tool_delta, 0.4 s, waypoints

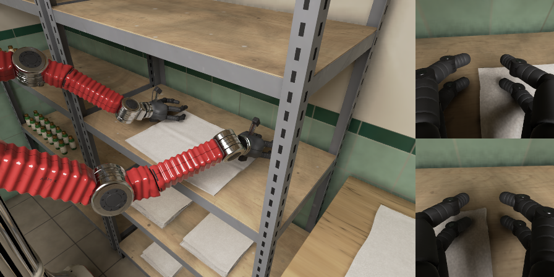R 194 604 816, 58 47 66, 76 -1 -65, 38, tips 18 -27 146, 18 27 146, -18 30 146, -18 -27 145. L -115 603 1061, 71 32 62, 66 0 -75, 38, tips 18 27 146, 18 -26 146, -18 -30 146, -18 29 145. Camera 1580, 0 58 82, 100 0 0

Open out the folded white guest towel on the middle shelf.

R498509502500500500502t500499500i500501500m500498500r500491501 L498491499505499499502t500501500i500499500m500502500r500507501
